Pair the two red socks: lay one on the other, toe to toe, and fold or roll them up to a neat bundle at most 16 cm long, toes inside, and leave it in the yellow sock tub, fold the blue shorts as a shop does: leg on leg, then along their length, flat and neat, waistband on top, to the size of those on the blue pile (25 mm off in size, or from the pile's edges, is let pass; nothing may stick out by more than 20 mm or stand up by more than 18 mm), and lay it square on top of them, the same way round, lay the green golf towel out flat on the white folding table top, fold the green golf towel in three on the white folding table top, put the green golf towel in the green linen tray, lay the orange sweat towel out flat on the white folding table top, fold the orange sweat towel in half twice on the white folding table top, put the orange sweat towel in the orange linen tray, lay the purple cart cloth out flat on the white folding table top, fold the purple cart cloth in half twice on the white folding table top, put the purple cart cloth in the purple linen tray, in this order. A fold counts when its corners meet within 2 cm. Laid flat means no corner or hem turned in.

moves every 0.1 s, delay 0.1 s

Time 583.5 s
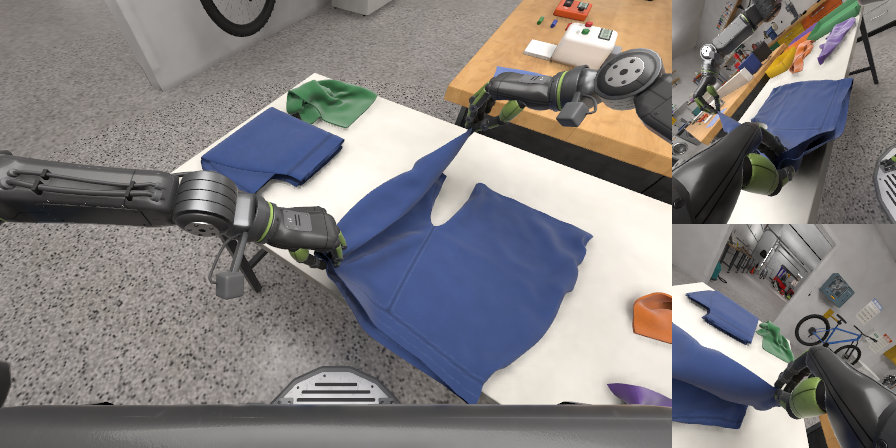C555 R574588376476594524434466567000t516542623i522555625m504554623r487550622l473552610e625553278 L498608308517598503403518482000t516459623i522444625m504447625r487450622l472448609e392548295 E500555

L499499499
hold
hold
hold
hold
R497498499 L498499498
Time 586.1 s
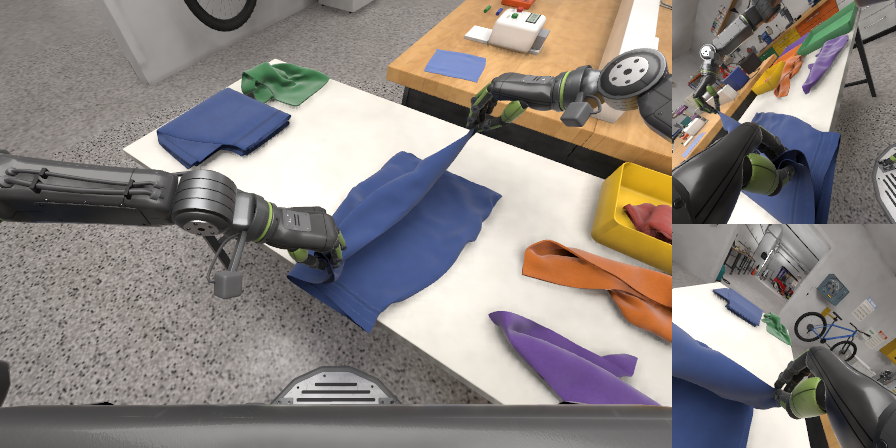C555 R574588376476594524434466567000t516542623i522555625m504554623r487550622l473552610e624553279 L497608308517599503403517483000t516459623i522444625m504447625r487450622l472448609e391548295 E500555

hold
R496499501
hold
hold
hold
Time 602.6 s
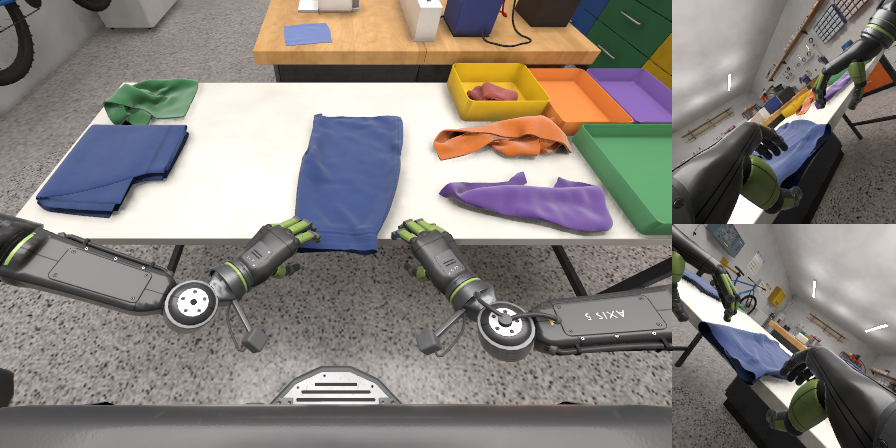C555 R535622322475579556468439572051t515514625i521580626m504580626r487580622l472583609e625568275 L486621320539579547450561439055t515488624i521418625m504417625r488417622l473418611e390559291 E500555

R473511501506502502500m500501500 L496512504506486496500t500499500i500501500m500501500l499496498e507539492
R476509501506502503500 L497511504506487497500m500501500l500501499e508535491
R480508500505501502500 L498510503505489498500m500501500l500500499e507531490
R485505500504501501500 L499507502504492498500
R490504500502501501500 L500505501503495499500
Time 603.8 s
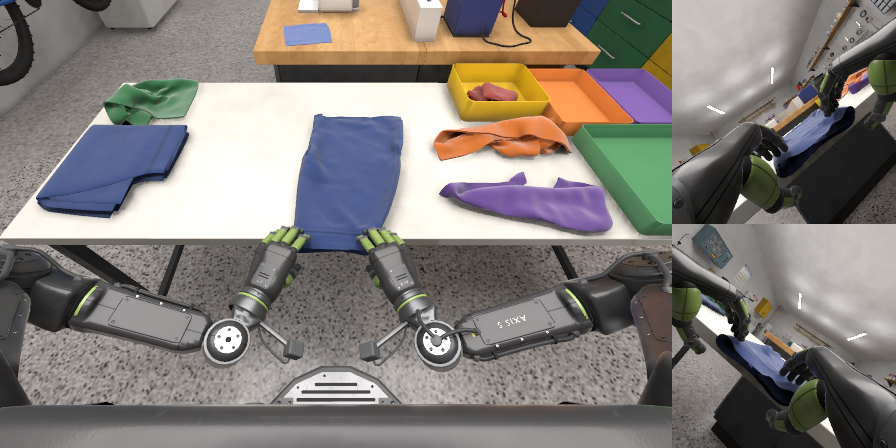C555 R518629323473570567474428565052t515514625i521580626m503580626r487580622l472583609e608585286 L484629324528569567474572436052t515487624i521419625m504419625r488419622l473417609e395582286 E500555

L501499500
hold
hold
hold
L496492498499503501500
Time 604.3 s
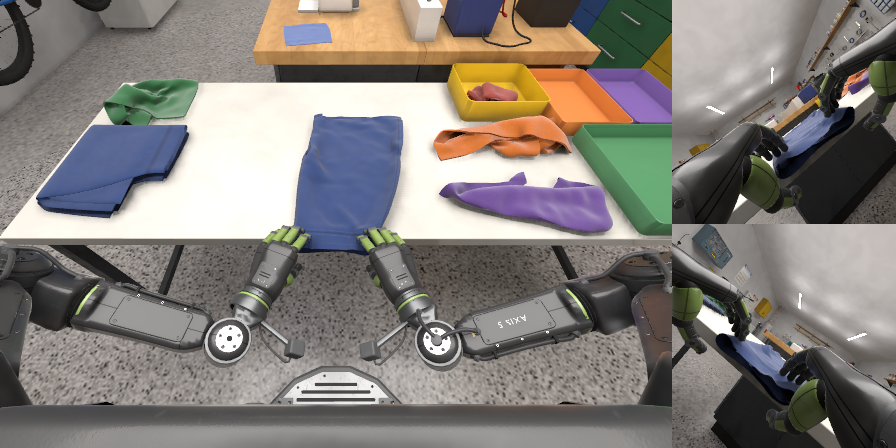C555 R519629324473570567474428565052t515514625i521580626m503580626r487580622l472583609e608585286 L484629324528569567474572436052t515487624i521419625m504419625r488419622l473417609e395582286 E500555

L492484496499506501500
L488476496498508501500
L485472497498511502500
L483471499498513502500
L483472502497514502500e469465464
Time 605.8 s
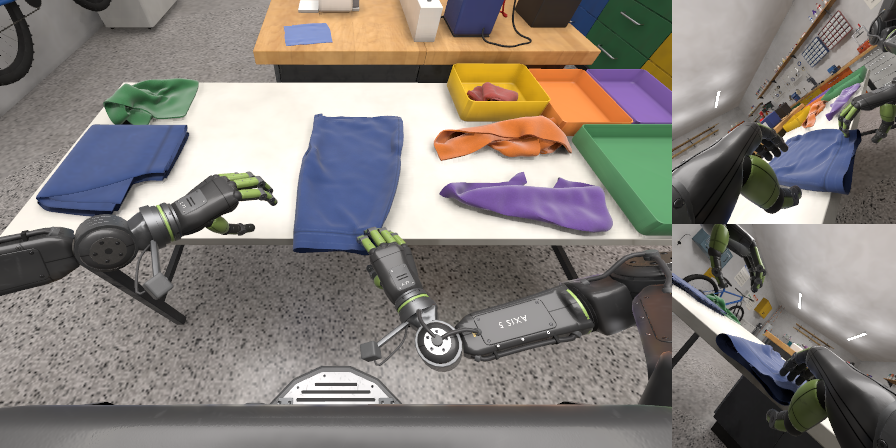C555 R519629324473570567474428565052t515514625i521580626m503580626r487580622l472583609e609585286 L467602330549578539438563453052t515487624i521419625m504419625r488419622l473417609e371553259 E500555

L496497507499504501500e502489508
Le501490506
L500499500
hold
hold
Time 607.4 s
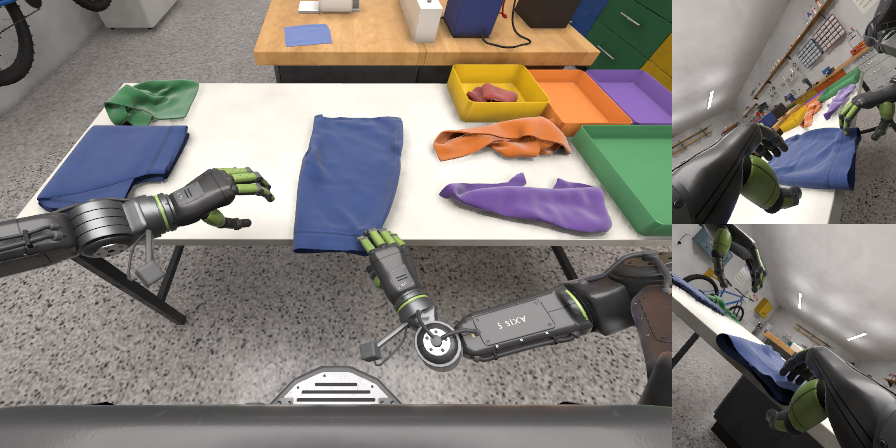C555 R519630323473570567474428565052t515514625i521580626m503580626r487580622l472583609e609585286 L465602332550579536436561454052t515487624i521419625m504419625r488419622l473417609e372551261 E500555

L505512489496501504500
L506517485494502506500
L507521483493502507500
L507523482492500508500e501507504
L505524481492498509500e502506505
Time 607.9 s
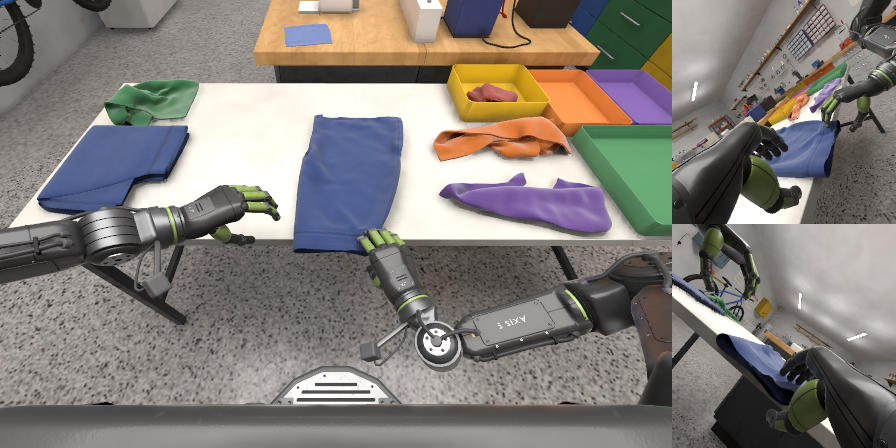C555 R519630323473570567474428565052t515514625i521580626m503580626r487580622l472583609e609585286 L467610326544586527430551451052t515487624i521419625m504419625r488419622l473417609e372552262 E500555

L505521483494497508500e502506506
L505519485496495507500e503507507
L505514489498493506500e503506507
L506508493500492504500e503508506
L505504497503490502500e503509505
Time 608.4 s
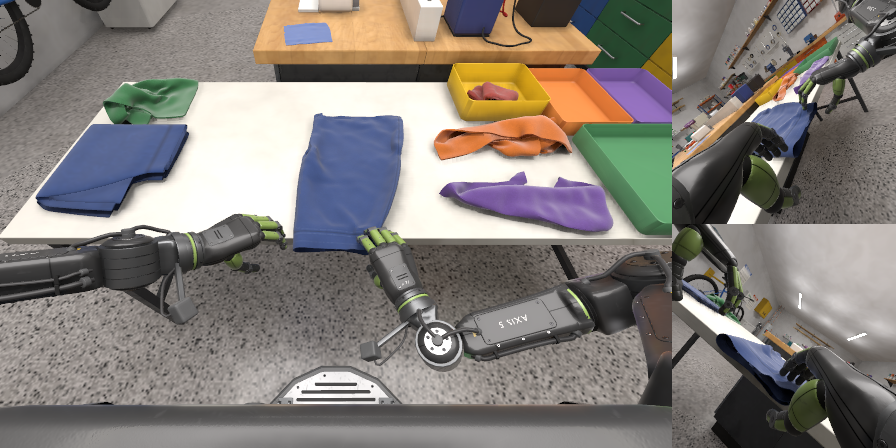C555 R519629324473570567474428565052t515514625i521580626m503580626r487580622l472583609e609585286 L469621318529593520428536441052t515487624i521419625m504419625r488419622l473417609e374555266 E500555

L501499502506488500500e502508503
L500492505509487498500e501507501
L501487506510488496500e501507501
L503483505510489493500e501505501
L503483504509491492500e501506501
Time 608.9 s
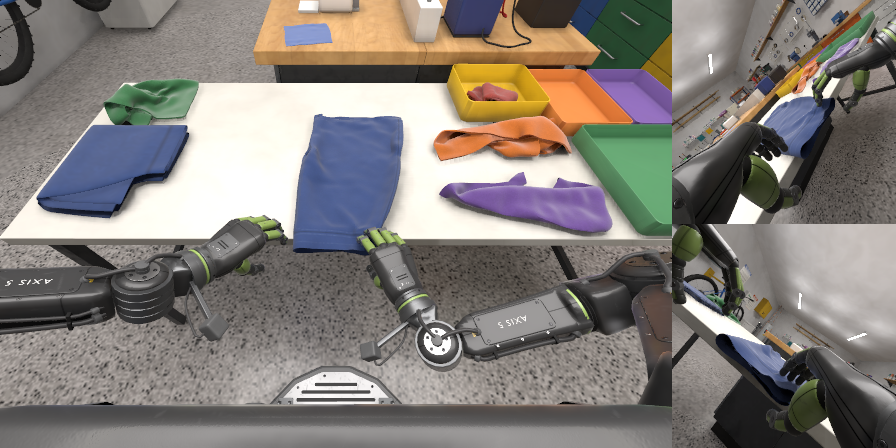C555 R519629324473570567474428565052t515514625i521580626m503580626r487580622l472583609e609585286 L470619320525589537443545431052t515487624i521419625m504419625r488419622l473417609e375559267 E500555

L503482503508493492500e501504501
L502485502506494493500
L502487501505496495500
L502493500503498497500
hold
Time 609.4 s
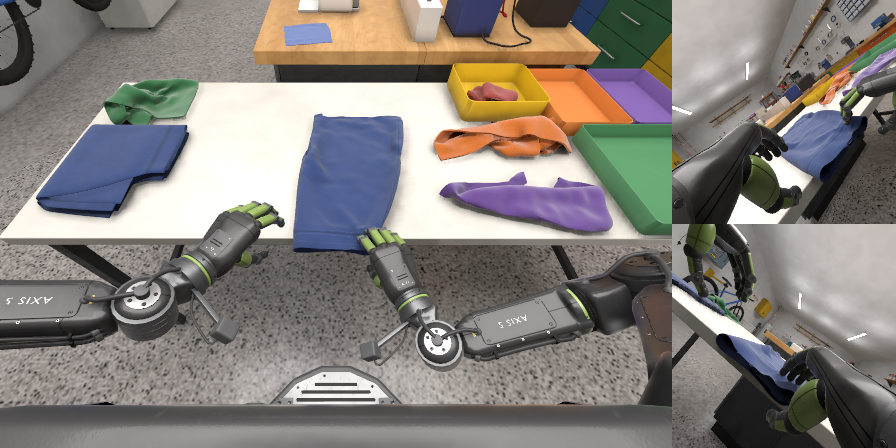C555 R519629324473570567474428565052t515514625i521580626m503580626r487580622l472583609e609585286 L471611322531580552459560432052t515487624i521419625m504419625r488419622l473417609e375561267 E500555

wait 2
L500499499
hold
L503503499501499500500
L506507498502498499500
L510512497503497498500
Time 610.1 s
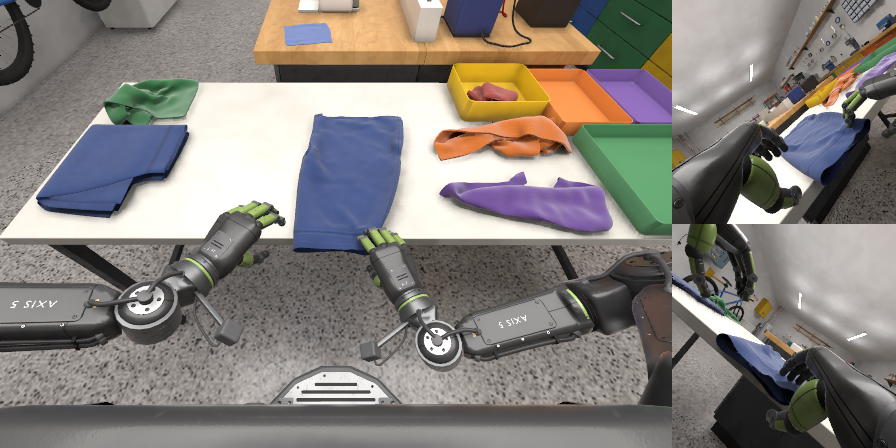C555 R519629324473570567474428565052t515514625i521580626m503580626r487580622l472583609e609585286 L472611322531578554461562432052t515487624i521419625m504419625r488419622l473417609e376563268 E500555

L512516498503496498500
L513519498503496498500e516523517
L513519498504496499500e518524516
L512520499504496499500e518525513
L511520500504496498500e518524510
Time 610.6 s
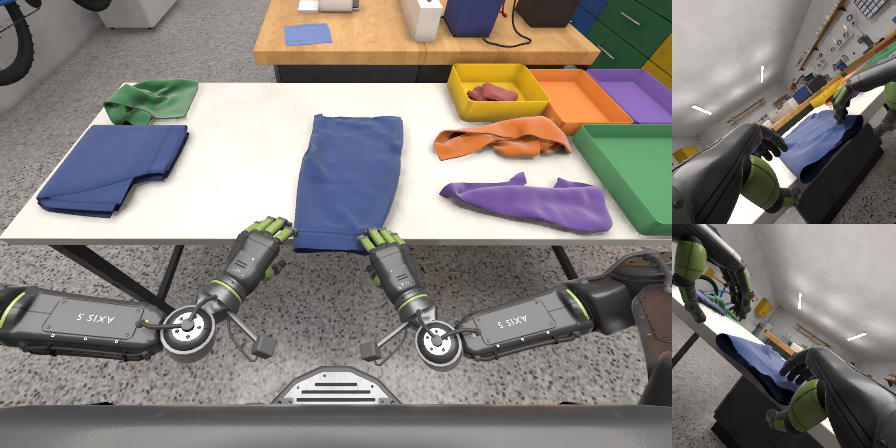C555 R519629323473570567474428565052t515514625i521580626m503580626r487580622l472583609e609585286 L479621322529574561468568434052t515487624i521419625m504419625r488419622l473417609e383574276 E500555

L510517502503496498500
L508514504502497499500
L505511504502498500500
L503507502
hold
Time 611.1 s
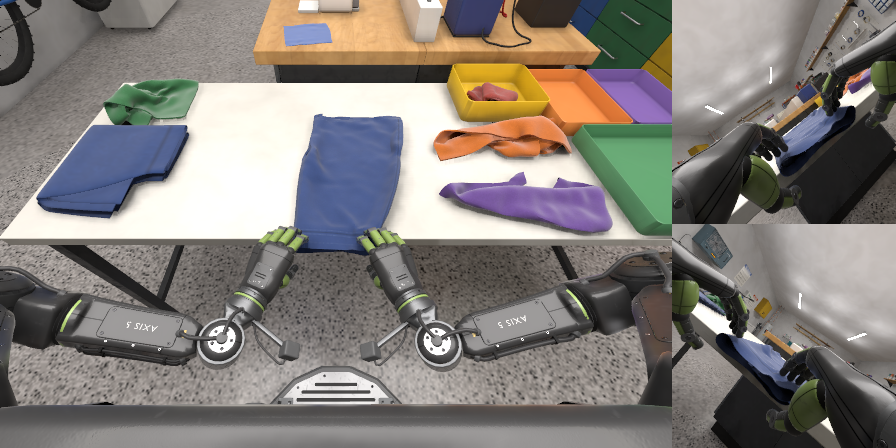C555 R519629323473570567474428565052t515514625i521580626m503580626r487580622l472583609e608585286 L482629324527570566473572436052t515487624i521419625m504419625r488419622l473417609e391585279 E500555

L500500500
hold
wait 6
R500499501 L500499501
R499499503 L501499503
R499499504 L501499505
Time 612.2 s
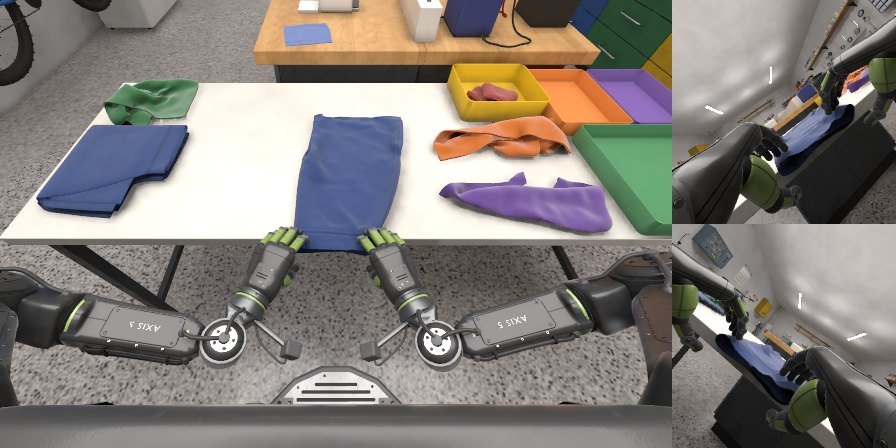C555 R519629324473570567474428565052t515514625i521580626m503580626r487580622l472583609e608585286 L483630324527570566473572436052t515487624i521419625m504419625r488419622l473417609e391585280 E500555

R499499505 L502499505
R499499505 L502499505
R499499505 L501500505501500499500
R499499505 L501500505
R499499505 L502499504
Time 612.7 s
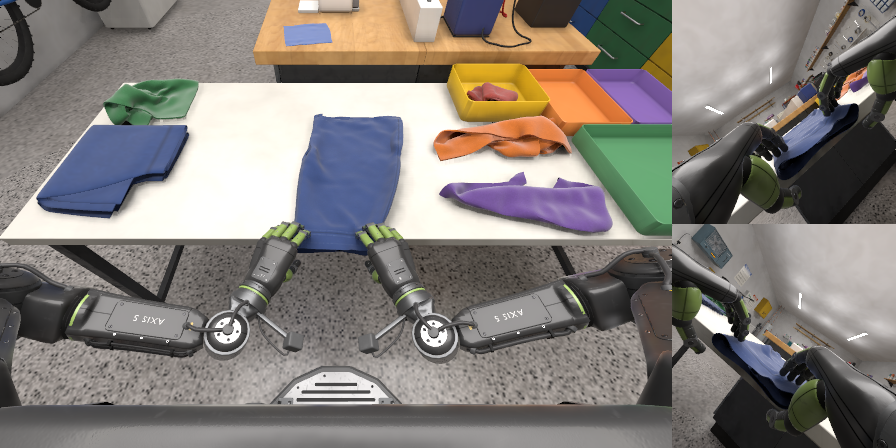C555 R518629327473570567474428565052t515514625i521580626m503580626r487580622l472583609e608585287 L483630327528569567473572436052t515487624i521419625m504419625r488419622l473417609e392585281 E500555

R499499505501500500500 L502499504
R499499505 L502499505
R499499504 L502499505
R500499505 L501499505
R500499505 L501499505
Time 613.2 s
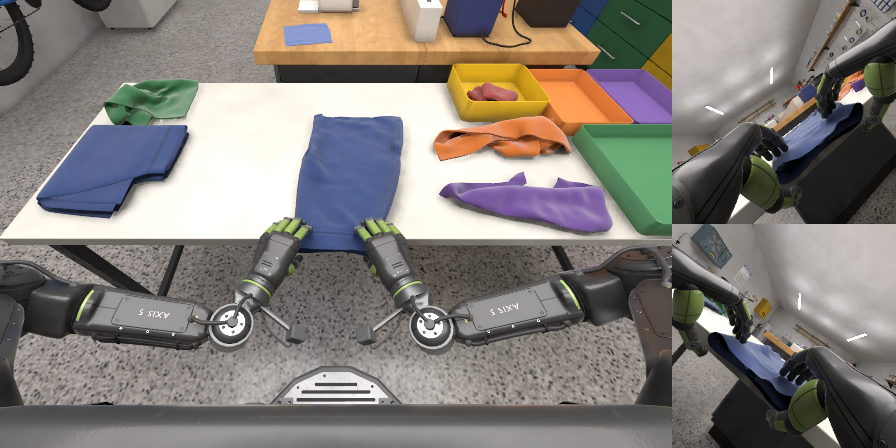C555 R517629330473569567474428564052t515514625i521580626m503580626r487580622l472583609e607584288 L484630330528569567474572436052t515487624i521419625m504419625r488419622l473417609e393585282 E500555

R499499505 L502499504501499500500
R499499504501500500500 L502499504
R499499504 L501499505501500500500e502498505
R499499504501500501500 L501498505
R499499504 L502498504501500499500i500501500
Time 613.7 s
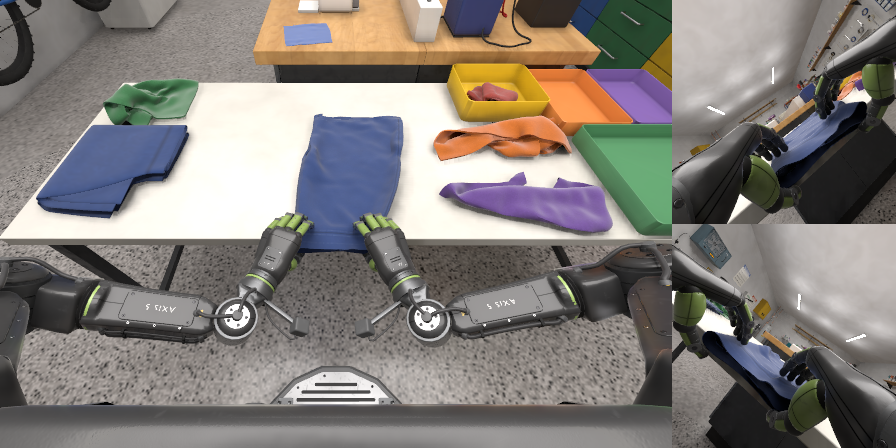C555 R517629333473568568474427563052t515514625i521580626m503580626r487580622l472583609e607584289 L485630334528568568474573437052t515487624i521419625m504419625r488419622l473417609e395585284 E500555

R500499503502500500500 L502498503502500499500
R500498502502500501500t500504500i500496500m501496500r500496500l500496500 L501498501502500499500t500496500i500504500m500504500r500504500l500504500
R500497499502500501500t500505500i500495500m501495500r500495500l500495500 L500497499502500499500t500495500i500505500m500505500r500505500l500505500
R500495498i500495500m500495500r500495500l500495500 L499496498i500505500m500505500r500505500l500505500
R501494497502500500500t500505500i500495500m500495500r500495500l500495500e500498502 L498495497502500500500t500496500i500505500m500505500r500505500l500505500
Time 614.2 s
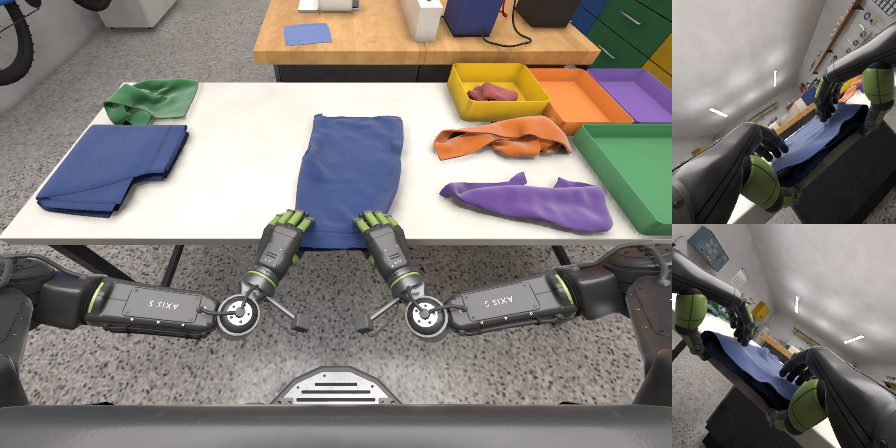C555 R517628334472566570475425561045t515517625i521576626m504577626r487577622l472579609e606584288 L486629335529566570475575439045t515483624i521424625m504423625r488423622l473421609e395585284 E500555

R501494497502501501500t500504500i500496500m500495500r500496500l500496500e500498502 L499494497t500497500i500504500m500505500r500505500l500504500
R500494497501500501500t500509500i500492500m500492500r500494500l500492500 L499494496501500499500t500492500i500508500m500508500r500508500l500508500
R501494496t500510500i500494500m500494500r500494500l500495500 L499494496501500499500t500490500i500505500m500505500r500505500l500505500
R502496495501500500500t500506500i500493500m500494500r500493500l500494500 L499496495t500490500i500506500m500506500r500506500l500506500
R502497495t500505500i500494500m500494500r500494500l500495500 L498497495t500491500i500505500m500505500r500505500l500505500
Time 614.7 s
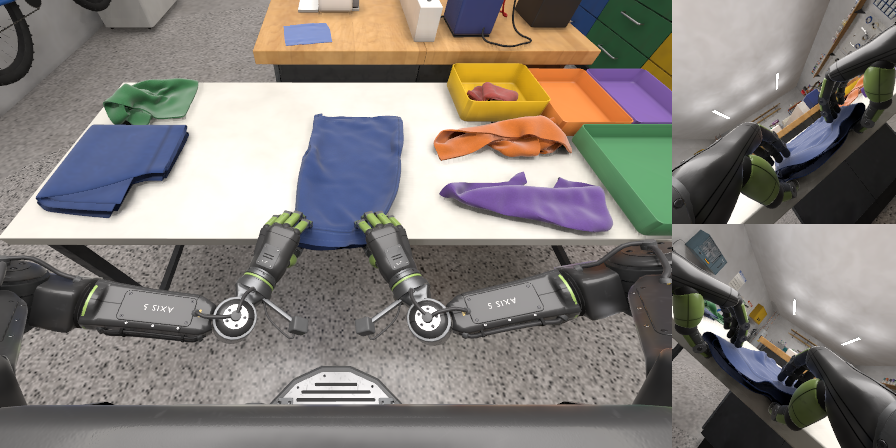C555 R517626333472565571476424560029t515525625i521568626m504568626r487570622l472571609e607583289 L485626334529564571476577440030t515476624i521432625m504431625r488431622l472429609e394585283 E500555

R501498496t500505500i500494500m500494500r500494500l500495500 L498498496t500497500i500505500m500505500r500505500l500505500
Ri500495500m500495500r500495500l500495500 L499498497t500497500i500505500m500505500r500505500l500505500
R500499498t500502499i500498499m500499499r500493500l500493500 Lt500499500i500502500m500501500r500506500l500506500
Rt500507498i500495499m500497499r500492500l500492500 Lt500493498i500504499m500502499r500506500l500506500
Rt500511497i499493498m500496499l500493500 Lt501487496i500507498m500504498r500505500l500505500
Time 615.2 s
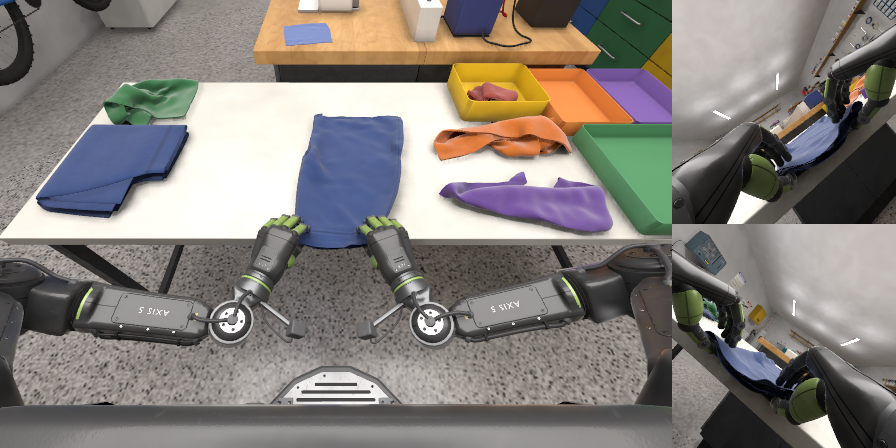C555 R517625332472564572476423559015t516531625i521561626m504561626r487561622l472563609e607584288 L484625332529564571476577441016t515469624i521438626m504438626r488438622l472437609e393585282 E500555

Rt500513496i499493498m500495499 Lt501487496
Rt501511497i500494498
R501500498m500497499r500499500 L500500498i500504498r500501500
R501501498l500499500 Lt500494498m500502499r500501500l500501500
R501501498t500509497i499494498r500498500 L500501497i499505498
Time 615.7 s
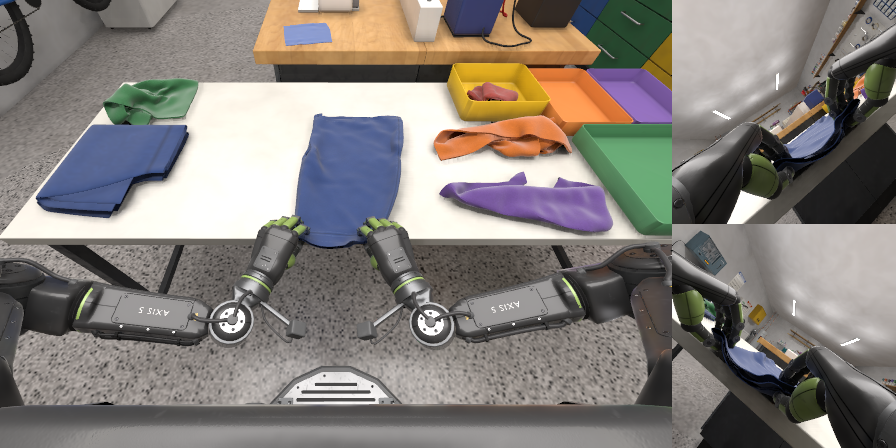C555 R518625332472564572476423559004t516539623i521557624m504558625r487555622l472556609e608584288 L484626332529564571476577441004t516460622i521442625m504440624r488443622l472441609e393585282 E500555

R500500498m500497499l500499500 Li499505499r500501500
hold
Rl500499500
R500499499i500493498 Lt501493498m500503500r500501500
Ll500501500
Li500506498
Rt500510497m500497499r500499499 Lm500503499r500501500
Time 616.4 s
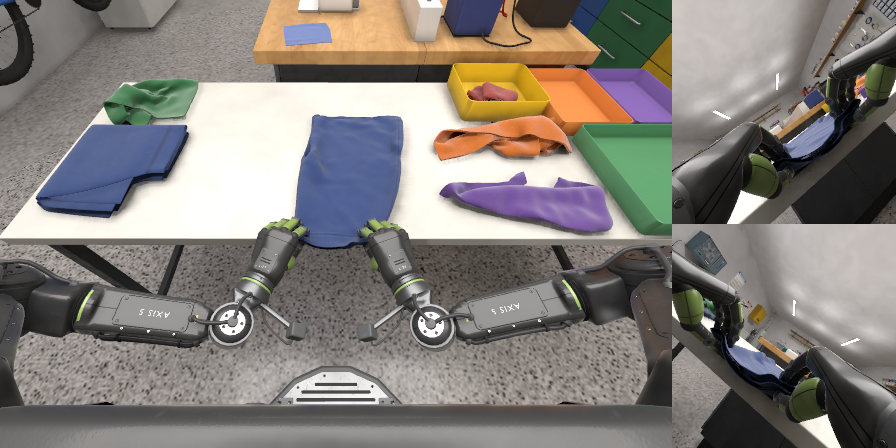C555 R518626331472564572476423560003t516539623i521556625m504557625r487553622l472555609e608584288 L484626332529564571476577441003t516460622i521442625m504441625r488445622l472443609e393585282 E500555

R500496501 L499496501t501492498l500501500
R500491505l500499500 L500491504
R501484510499501500500i500493498m501496499r500499500 L500484508i500507498m500503499r500501500
R501478514i500492498 L500478512499499501500l501501500e498486508
R501473516 L500473514t500492497m500504499r500501500e498483510
R501471517499501499500t500511496m500496498r500499500l500499500e504479508 L500470516499499501500i499508498r500501500e497482508
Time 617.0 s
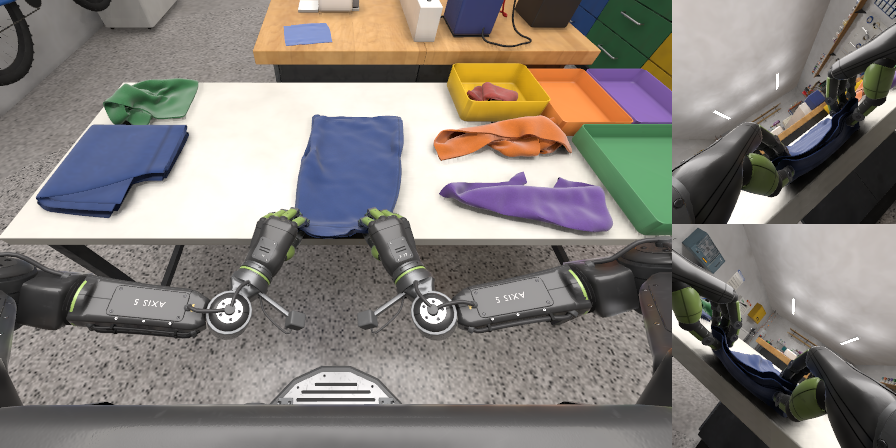C555 R518620336473565571477424560003t516539623i521556625m504557625r487552621l472554609e609581289 L484620336529565571476576440002t516459623i521441625m504442625r488446622l472444609e392582284 E500555

R501469517i499492497e502479509 L500469516l500501500e497482507
R499468516499501500500m500496498e502480508 L500468516499499500500t500491497r500501500e498482508
R500468515499501500500e502481507 L500468516499499500500m501504499l500501500e499482508
R501467515e502479506 L500467516i500508497r500501500e499481508
R501467515499501499500 L500467515499499501500i500509497l500501500e500480508
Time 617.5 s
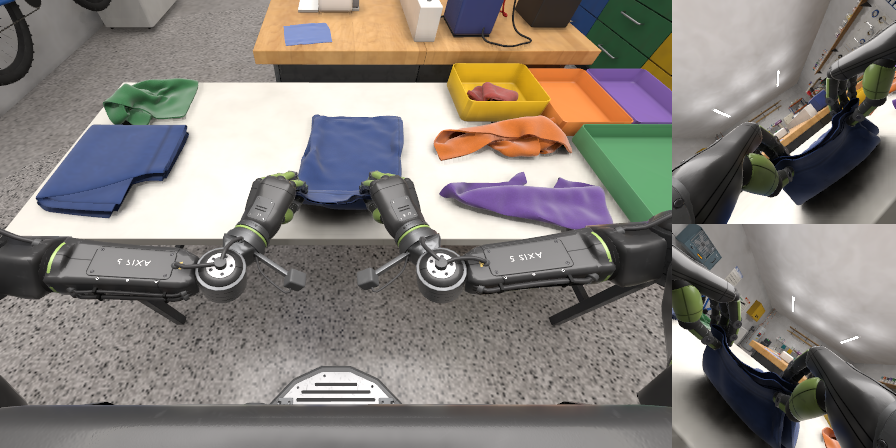C555 R518604345474566570477425562003t516538623i521556625m504556625r487551622l472553609e610569293 L484604345527566570476575438002t516460623i521442626m504443625r488447622l473445609e391572288 E500555

R500467515 L500466514499498501500t500490496r500501500e501480508
R500467514500501500500 L500466513e501480507
R501467514500502500500 L500467514500499500500e501479507
R500467513499502500500 L500466514499499500500
R500465514499501499500 L500466514499499500500
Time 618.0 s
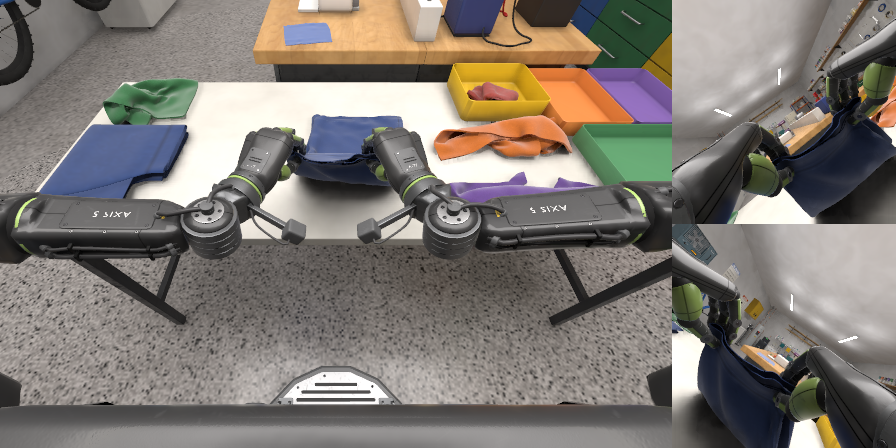C555 R518586353476568570478426564003t516538624i521556625m504556625r487551621l472553609e611558296 L484586353525568569477574436002t516460623i522443625m504444625r488449622l473446609e391560292 E500555

R500465514499501499500 L500466514499499501500
R500466514e498477503 L500467514499499501500
R500467514499501500500e497476503 L501466514e502487504
R500467514499501500500e497477502 L500466514500499500500e505478505
R500468513499501500500 L500468512499498500500
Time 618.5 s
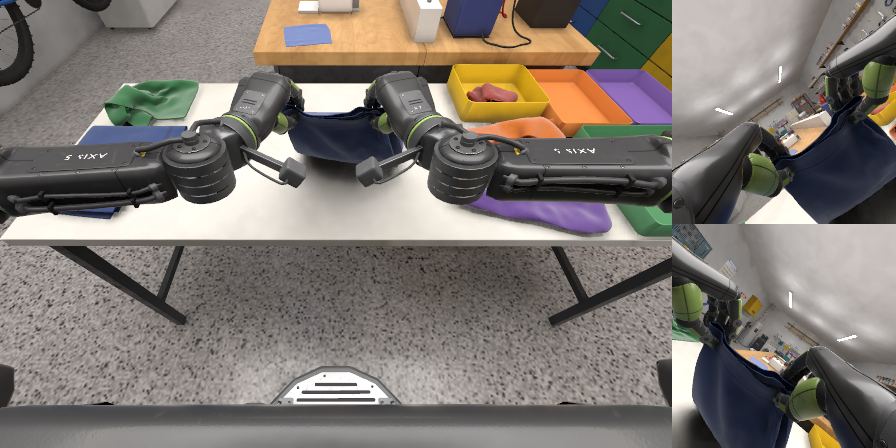C555 R518569362478569569479428566003t516538624i521556625m504556625r487551621l472553609e610546297 L484569362523569568478572435002t516460623i522443625m504444625r488449622l473446609e392551294 E500555

R500464512500501500500 L500464512
R501466511 L500466510499499501500
R500466510500501499500 L500466509
R500465508e494478500 L501465508500499500500e506479501
R499464507500502500500e494477500 L500466507500498500500e506479501
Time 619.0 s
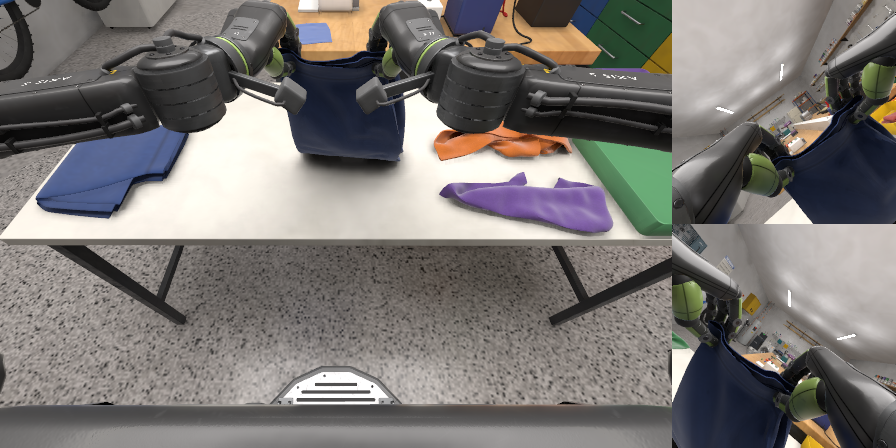C555 R518551369480571568479429567003t516538624i521556625m504556625r487551621l472553609e608536298 L484551368521571567478571433002t516460623i522443625m504444625r488449622l473446609e395538296 E500555

R500463506e493479500 L500465506e506480501
R501463506500502500500e494481499 L500464506501498500500e507481501
R501464505e493482499 L500464505e507482500
R500464504501501500500e493483498 L500464504500499500500e507482499
R500463503501501500500e493483498 L500463503500499500500e507482499
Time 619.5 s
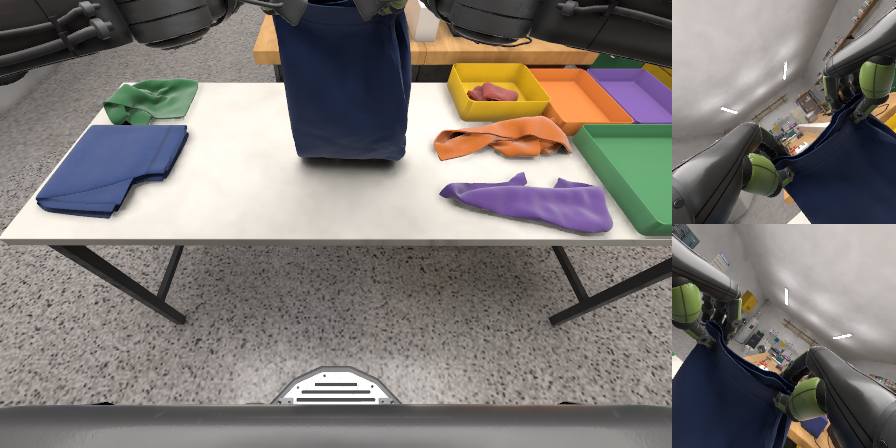C555 R518532373482571568481430569003t516538624i521556625m504555625r487551621l472553609e604524297 L484532373519571568480571432002t516460623i522443625m504444625r488449622l473446609e398527296 E500555

R500464502e493483498 L500463502e508483499
R500463502 L500463502e507483498
R500464502 L500463502
R500464501 L499463501
R500463499 L499463500
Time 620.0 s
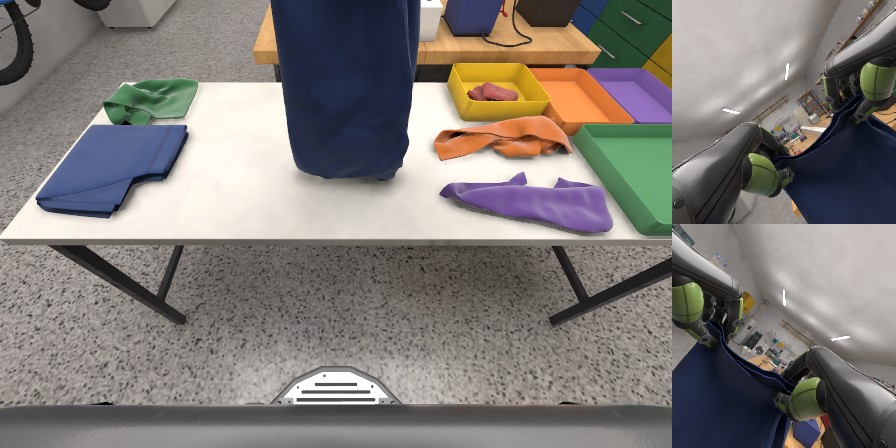C555 R518513376482571568482429568003t516538624i521556625m504555624r487551621l472553609e600515296 L484513375519571568481570432002t516460623i522443625m504444625r488449622l473446609e403517295 E500555

R500465498 L500467499
R501469498e492486496 L500470499
R500477499e493488497 L500476499
R500483499 L500483498
R500490499 L500489498
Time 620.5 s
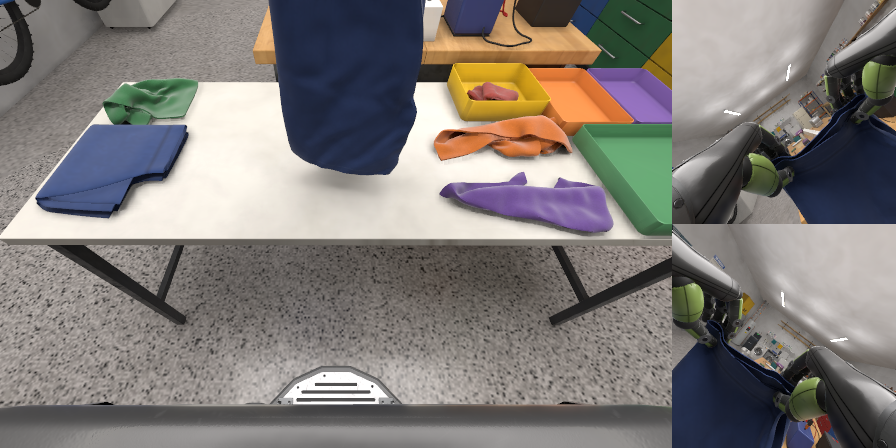C555 R518496376482571568482429568003t516538624i521556625m504555624r487551621l472553609e596507294 L484496375519571568481570432002t516460623i522443625m504444625r488449622l473446609e407510295 E500555

R500495498
L500498499
hold
hold
hold
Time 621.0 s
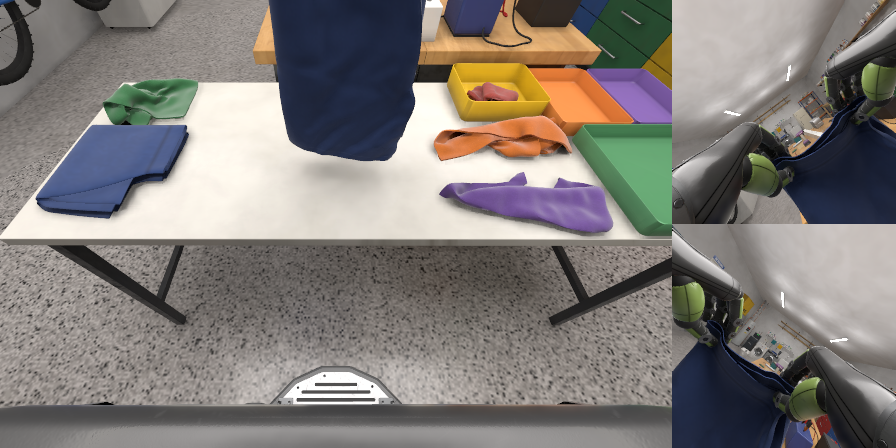C555 R518494376482571568482429568003t516538624i521556625m504555624r487551621l472553609e595507294 L484494375519571568481571432002t516460623i522443625m504444625r488449622l473446609e408509294 E500555

hold
R500498498
hold
hold
hold
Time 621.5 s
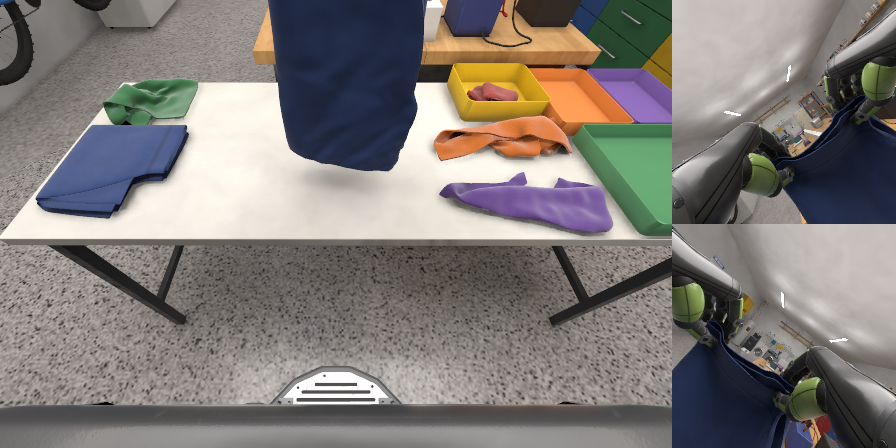C555 R518494376482571568482429568003t516538624i521556625m504555624r487551621l472553609e595507294 L484494375519571568481571432002t516460623i522443625m504444625r488449622l473446609e408509295 E500555

L500498498
hold
hold
L500499498
hold
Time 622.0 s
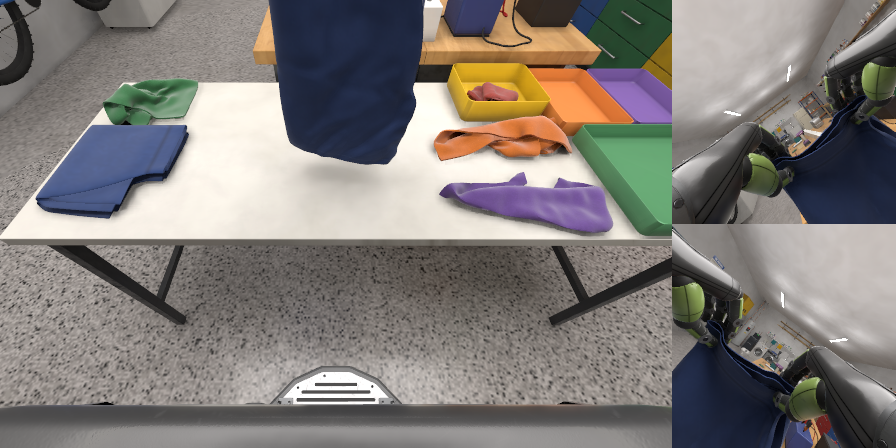C555 R518494376482571568482429568003t516538624i521556625m504555624r487551621l472553609e595507294 L484494375519571568481571432002t516460623i522443625m504444625r488449622l473446609e408509294 E500555

hold
hold
hold
hold
hold
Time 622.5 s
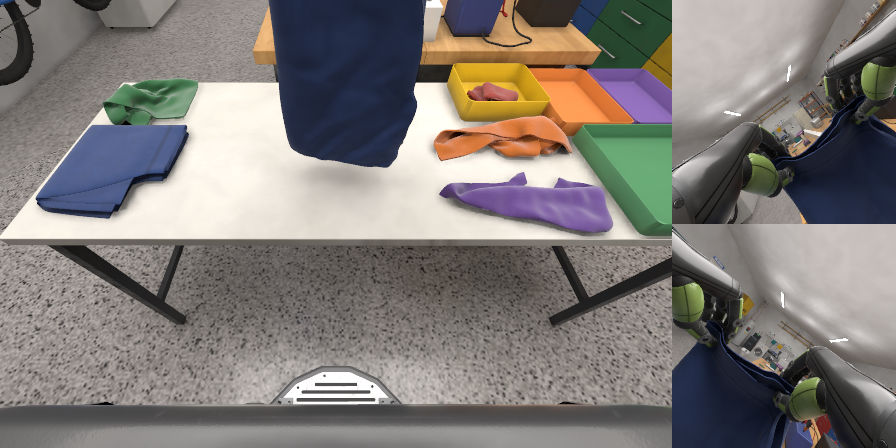C555 R518494376482571568482429568003t516538624i521556625m504555624r487551621l472553609e595507294 L484494375519571568481571432002t516460623i522443625m504444625r488449622l473446609e408509294 E500555

hold
hold
hold
hold
hold
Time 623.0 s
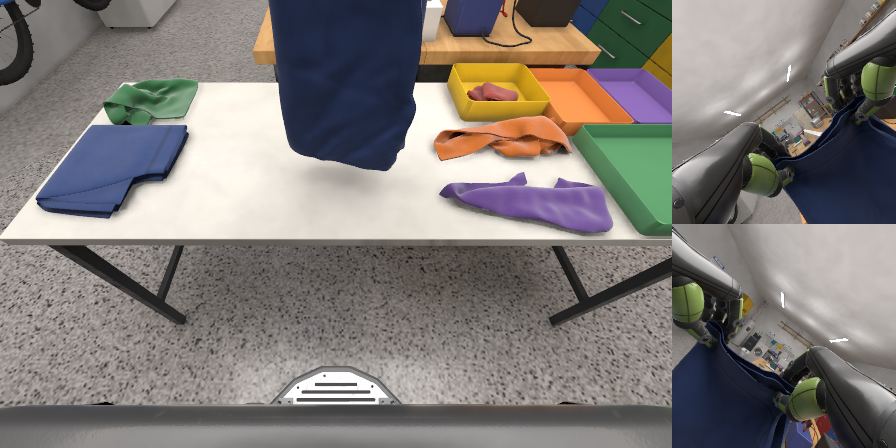C555 R518494376482571568482429568003t516538624i521556625m504555624r487551621l472553609e595507294 L484494375519571568481571432002t516460623i522443625m504444625r488449622l473446609e408509294 E500555

hold
hold
hold
hold
hold
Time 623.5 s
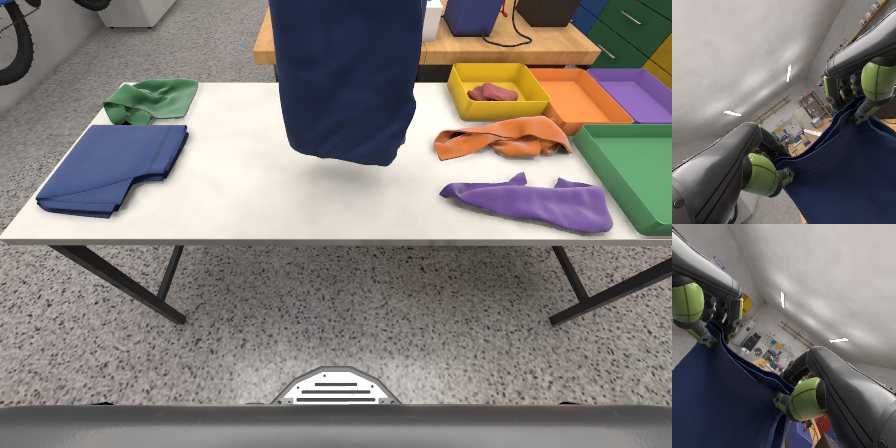C555 R518494376482571568482429568003t516538624i521556625m504555624r487551621l472553609e595507294 L484494375519571568481571432002t516460623i522443625m504444625r488449622l473446609e408509294 E500555

hold
hold
hold
hold
hold
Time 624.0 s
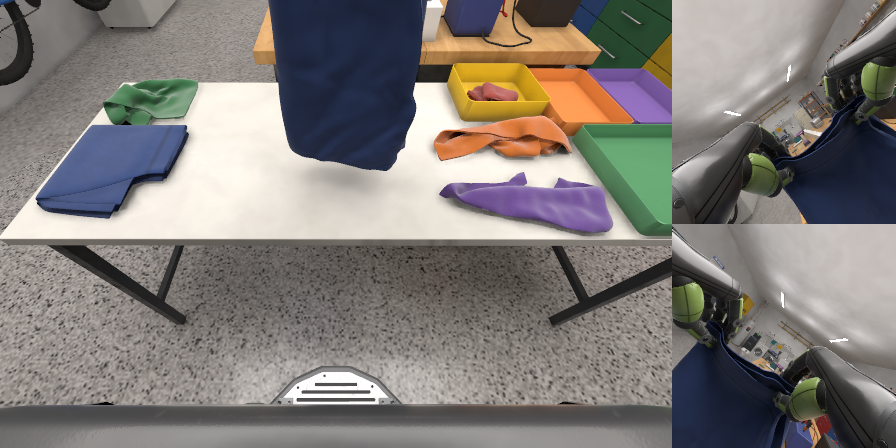C555 R518494376482571568482429568003t516538624i521556625m504555624r487551621l472553609e595507294 L484494375519571568481571432002t516460623i522443625m504444625r488449622l473446609e408509294 E500555

hold
hold
hold
hold
hold
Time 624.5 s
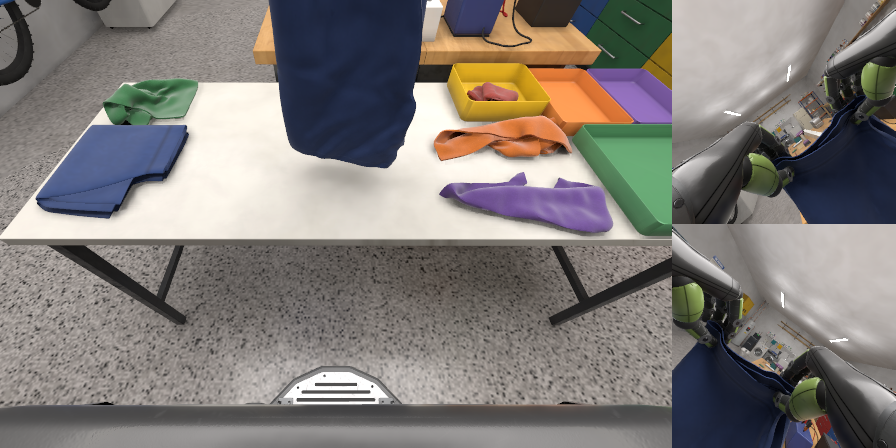C555 R518494376482571568482429568003t516538624i521556625m504555624r487551621l472553609e595507294 L484494375519571568481571432002t516460623i522443625m504444625r488449622l473446609e408509294 E500555

hold
hold
hold
hold
hold
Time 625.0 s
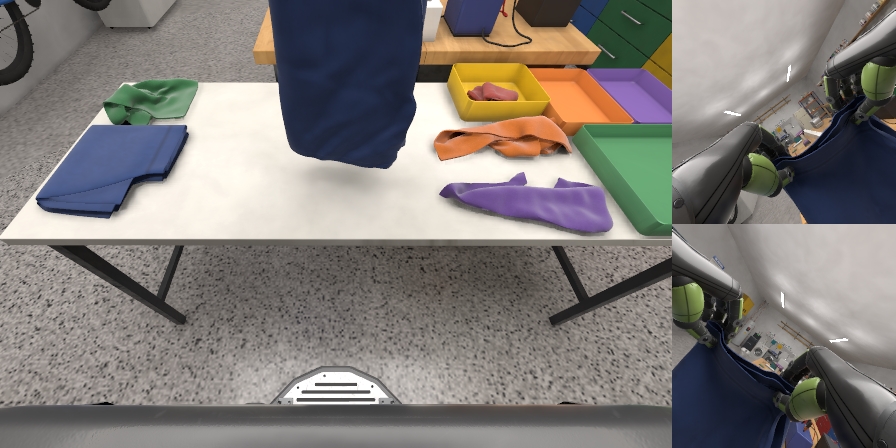C555 R518494376482571568482429568003t516538624i521556625m504555624r487551621l472553609e595507294 L484494375519571568481571432002t516460623i522443625m504444625r488449622l473446609e408509294 E500555

hold
hold
hold
hold
hold
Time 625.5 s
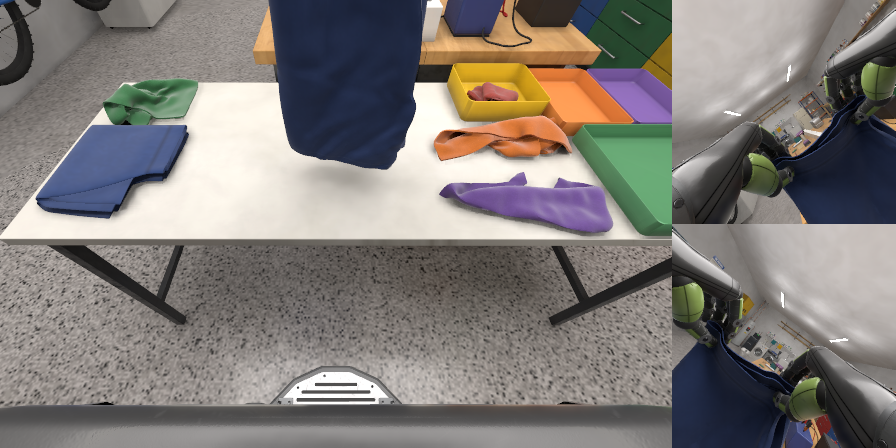C555 R518494376482571568482429568003t516538624i521556625m504555624r487551621l472553609e595507294 L484494375519571568481571432002t516460623i522443625m504444625r488449622l473446609e408509294 E500555

hold
hold
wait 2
B500502500
B500507500
B500513500
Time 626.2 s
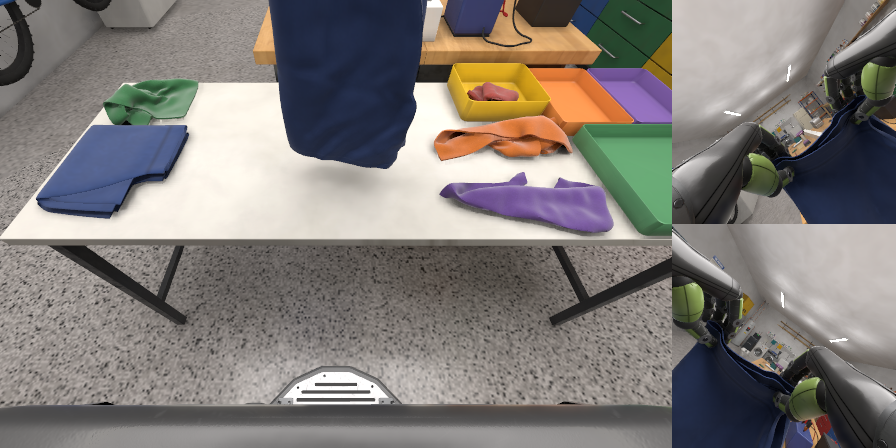C555 R518494376482571568482429568003t516538624i521556625m504555624r487551621l472553609e595507294 L484494375519571568481571432002t516460623i522443625m504444625r488449622l473446609e408509294 E500555

R497498498 B500518500
B501523500
B501529500
B500533500
B500537500
